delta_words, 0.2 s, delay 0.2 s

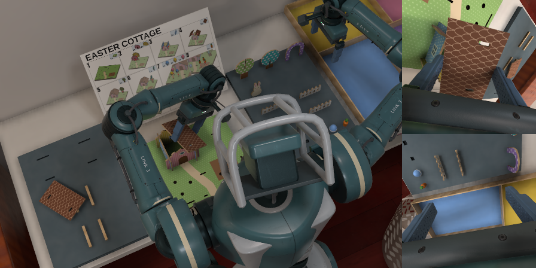R 316 1368 1031, 0 100 0, -41 0 91, 110. L -104 1457 786, -39 86 -34, -65 -52 -56, 78. Base. Camera 1614, -4 88 47, 100 4 0

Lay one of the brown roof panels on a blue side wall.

R right 0 L right 15 down 30 away 31 tipnear 2 cw 16 tipleft 3 close 10 B500500500
